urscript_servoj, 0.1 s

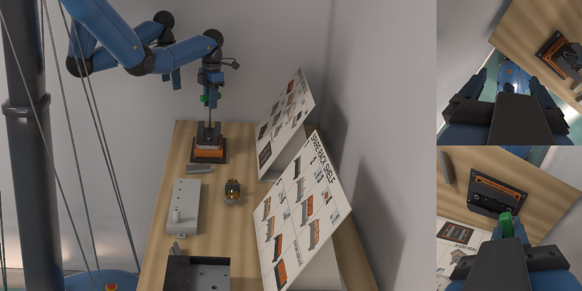R joints -50 35 63 0 -98 -164, 443 209 1017, 0 0 -100, -55 83 0, 22. L joints 29 -19 137 0 -111 -1, 295 334 1051, 11 6 -99, 47 -88 0, 94. Torso joints 845. Base. Camera 499 -1695 1700, -1 92 -40, 100 3 4
servoj([-0.8641, 0.6092, 1.1033, 0.0006, -1.7090, -2.8641]) # right
rq_move(196) # right
servoj([0.5042, -0.3255, 2.3934, 0.0011, -1.9388, -0.0141]) # left
rq_move(0) # left
set_torso([0.845])
set_base([0.000, 0.000, 0.0000])

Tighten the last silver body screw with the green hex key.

servoj([-0.8637, 0.6103, 1.0941, 0.0014, -1.7015, -2.8641]) # right
rq_move(255) # right
set_base([0.000, 0.000, -0.0002])
